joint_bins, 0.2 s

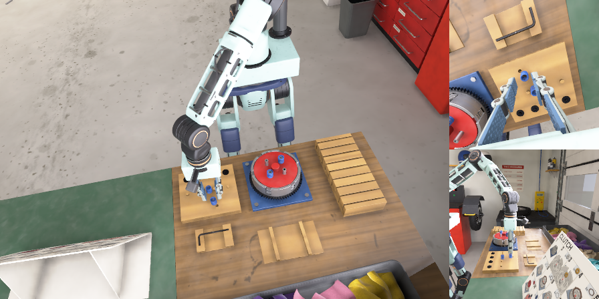R joints -5 50 -42 94 40 52 -49, 514 -218 84, 0 0 -100, -8 -100 0, 33. Torso joints 430. Base. Camera 1024 -134 903, -63 -2 -77, 13 98 -13

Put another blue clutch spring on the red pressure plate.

129 130 130 128 129 126 127 61 128 128 128 128
